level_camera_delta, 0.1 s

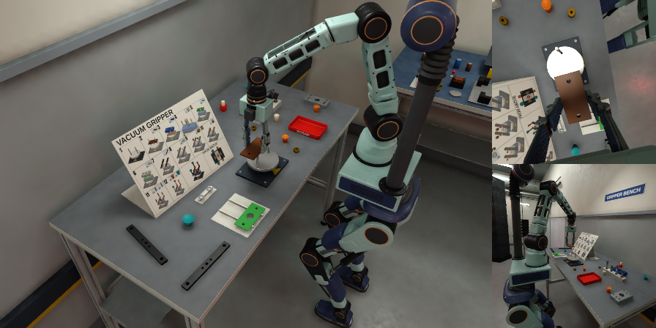R 32 830 1067, 0 100 0, 85 0 -53, 55. Base. Camera 1857, 0 65 76, 100 0 0

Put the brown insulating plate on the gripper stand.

R522487542500500499491
